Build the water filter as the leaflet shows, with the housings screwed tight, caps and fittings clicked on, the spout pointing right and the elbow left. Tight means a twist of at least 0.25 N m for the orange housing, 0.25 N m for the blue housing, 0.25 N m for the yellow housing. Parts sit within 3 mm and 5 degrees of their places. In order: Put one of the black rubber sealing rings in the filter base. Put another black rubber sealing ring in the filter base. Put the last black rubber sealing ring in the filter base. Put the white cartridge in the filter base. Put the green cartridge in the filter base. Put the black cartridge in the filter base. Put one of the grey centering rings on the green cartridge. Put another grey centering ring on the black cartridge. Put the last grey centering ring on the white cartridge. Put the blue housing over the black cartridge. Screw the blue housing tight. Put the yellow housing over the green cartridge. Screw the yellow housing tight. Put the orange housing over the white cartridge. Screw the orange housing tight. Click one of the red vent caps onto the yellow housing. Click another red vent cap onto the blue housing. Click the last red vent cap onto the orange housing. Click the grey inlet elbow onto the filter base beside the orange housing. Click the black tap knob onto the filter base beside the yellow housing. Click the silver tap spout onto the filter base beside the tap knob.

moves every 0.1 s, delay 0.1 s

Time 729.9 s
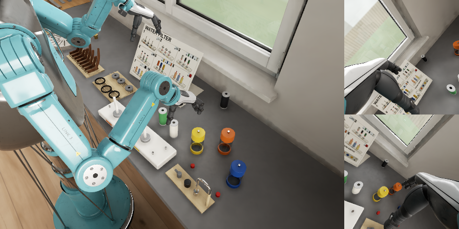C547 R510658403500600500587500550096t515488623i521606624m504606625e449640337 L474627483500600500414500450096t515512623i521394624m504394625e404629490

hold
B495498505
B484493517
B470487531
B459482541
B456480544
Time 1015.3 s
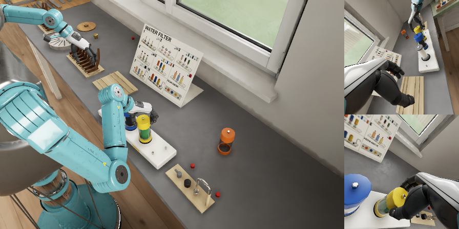C547 R471695427499600501596500527050t516512625i524577625m506576625e454673351 L395675508500600501401500517062t515492625i524415626m506415626e301617508

R498502500500516500500
R499502500500509500500
hold
hold
R498502501t501517498i499491499m500492498
R498501501499500501500t500503500i500498500m500498500
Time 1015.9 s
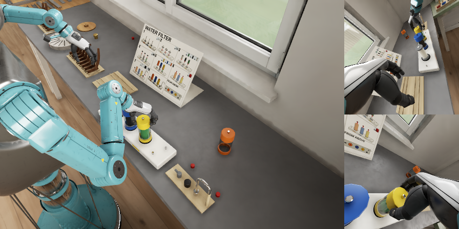C547 R471695427500600501600500509050t515512624i524577625m506576625e450675357 L395675508500600501401500517062t515492625i524415626m506415626e301617508

Rt500499500i500501500m500501500
R497500502499500500500t500498500i500501500m500501500
Rt500498500i500502500m500501500
R498500502t500497500i500502500m500501500
R498500501t500494500i500507500m500507500
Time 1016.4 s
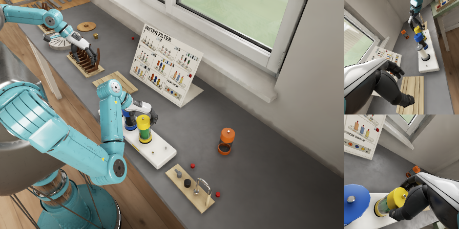C547 R470695428500600500600500508055t515510624i524580625m506580626e450675358 L395675508500600501401500517062t515492625i524415626m506415626e301617508

Rt500490500i500512500m501514499
Rt500493500m501515499
Rm501507500
Rm500501500
R500500500499497500500m500498500
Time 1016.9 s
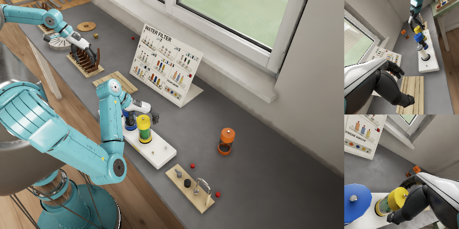C547 R470695428500600500600500509078t515501624i524592626m507595625e449675358 L395675508500600501401500517062t515492625i524415626m506415626e301617508

R500500500499491500500
R500500500500483500500
R501500500501475500500
R501500500501471501500
R500499500500470501500e520486472
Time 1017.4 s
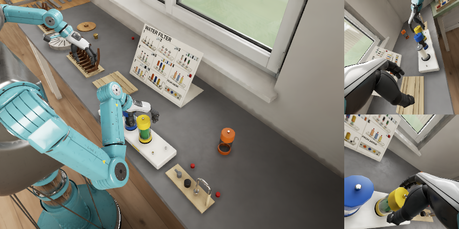C547 R470695428500600499595500531077t515500624i524593625m507593625e453673352 L395675508500600501401500517062t515492625i524415626m506415626e301617508

R499500500500470500500
R500500500500470500500
R500500499501470501500
R500500499501470501500
R500500500500470501500
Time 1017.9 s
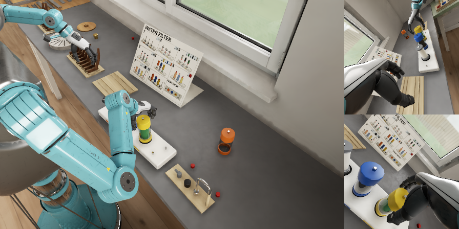C547 R470695428500600499564501577077t515500624i524593625m507593625e462665339 L395675508500600501401500517062t515492625i524415626m506415626e301617508

R501500501500470501500
R501500500501470501500
R501500499501470501500
R501499500500470500500
R500500500500470500500
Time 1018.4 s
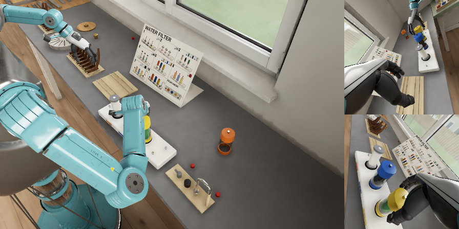C547 R470695428500600499520501598077t515500624i524593625m507593625e471654332 L395675508500600501401500517062t515492625i524415626m506415626e301617508

R500500500500469501500
R500500500500469501500
R500499500501470501500
R499500500500470501500
R500500500500470500500
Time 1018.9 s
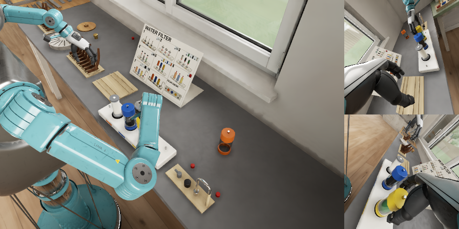C547 R470695428500600499460500592077t515500624i524593625m507593625e476649336 L395675508500600501401500517062t515492625i524415626m506415626e301617508

R500500500500469500500
R500500500500469500500
R500500500500470500500
R500500500500470500500
R500500500500470500500
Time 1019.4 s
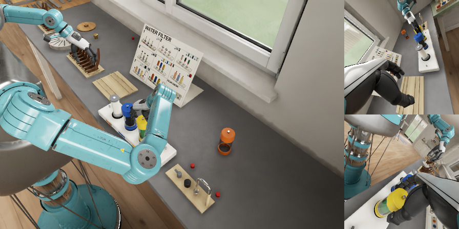C547 R470695428500600500417500556077t515500624i524593625m507593625e479648348 L395675508500600501401500517062t515492625i524415626m506415626e301617508

R500500500500470500500
R500500500500470500500
R500500500500470500500
R500500500500470500500
R500500501500474500500
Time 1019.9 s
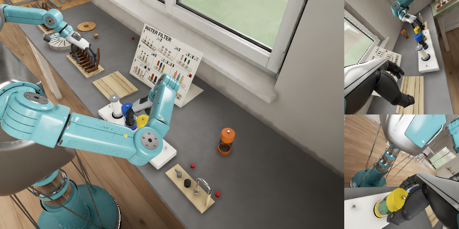C547 R470695427499600500400499510077t515500624i524593625m507593625e479647362 L395675508500600501401500517062t515492625i524415626m506415626e301617508

R500500501500481500500e501493517
R500500500499488499500
hold
hold
hold
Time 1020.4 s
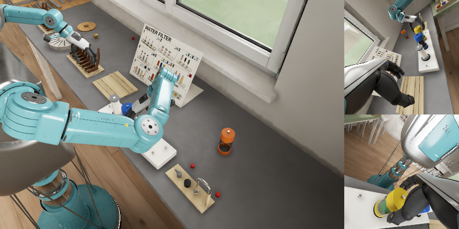C547 R470695428500600499404500473077t515500624i524593625m507593625e479644370 L395675508500600501401500517062t515492625i524415626m506415626e301617508

Rt500506500i500495500m500494500
Rt500512500i500489500m500488500
Rt500512500i500488500m500488500
Rt500512500i500489500m500488500
Rt500501500i500488500m500488500
Rt500498500i500488500m500488500
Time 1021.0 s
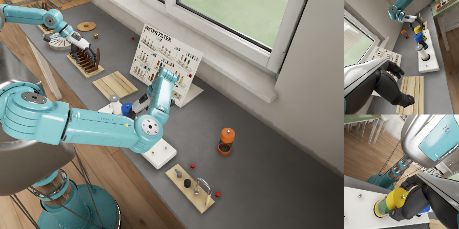C547 R470695428500600499404500474054t515511624i524580626m507580625e479644370 L395675508500600501401500517062t515492625i524415626m506415626e301617508

Rt501505500i499499500m500499500
Rt501519498i499497499m500497498
Rt502529496i499493498m499493497
Rt502528495i499489498m499490497
Rt502528494i498484497m499485496
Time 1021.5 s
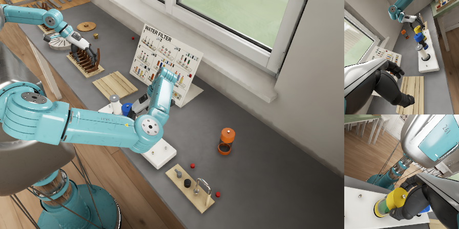C547 R470695428500600499403500474050t515513624i524578626m506578625e479644370 L395675508500600501401500517062t515492625i524415626m506415626e301617508

hold
hold
R499500500500504500500m500486496
R499501500500512500500
R500502500501517500500
R500502500500519500500
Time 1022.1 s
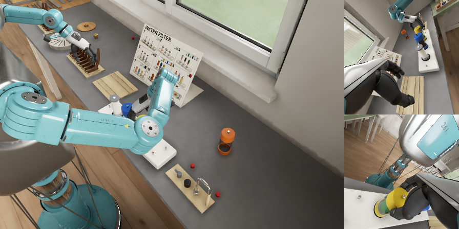C547 R470695428500600499402500481049t514512624i524577625m506577625e480645368 L395675508500600501401500517062t515492625i524415626m506415626e301617508

R500502500500519501500
R500502500500519501500
R500502500500519500500
R500502500500519500500
R500502500500519500500
